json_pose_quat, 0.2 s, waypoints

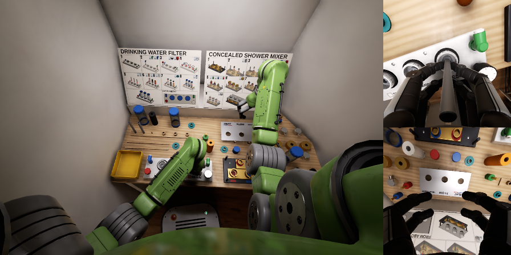R 511 -341 216, 0 0 -100, 4 100 0, 53, tips 19 -34 134, 18 34 133, -18 34 133, -18 -35 134. L 322 -45 63, 0 0 -100, -50 -87 0, 8, tips 18 12 147, 18 -12 147, -18 -6 146, -18 7 146. Base. Camera 101 -10 844, 51 -6 -86, -12 -99 0
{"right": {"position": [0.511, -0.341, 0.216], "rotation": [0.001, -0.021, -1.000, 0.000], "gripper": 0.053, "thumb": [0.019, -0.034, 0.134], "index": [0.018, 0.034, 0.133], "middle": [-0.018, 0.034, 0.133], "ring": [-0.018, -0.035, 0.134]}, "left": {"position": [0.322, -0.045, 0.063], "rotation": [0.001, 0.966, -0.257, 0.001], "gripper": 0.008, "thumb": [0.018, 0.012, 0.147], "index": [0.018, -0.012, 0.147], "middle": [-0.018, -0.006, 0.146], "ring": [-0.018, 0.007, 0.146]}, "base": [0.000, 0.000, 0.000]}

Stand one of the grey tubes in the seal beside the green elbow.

{"right": {"position": [0.510, -0.341, 0.216], "rotation": [-0.001, -0.021, -1.000, 0.002], "ring": [-0.018, -0.034, 0.134]}, "left": {"position": [0.322, -0.045, 0.067], "rotation": [0.001, 0.966, -0.257, 0.002], "gripper": 0.000, "thumb": [0.018, 0.008, 0.145], "index": [0.018, -0.007, 0.145], "middle": [-0.018, -0.003, 0.145], "ring": [-0.018, 0.004, 0.145]}}
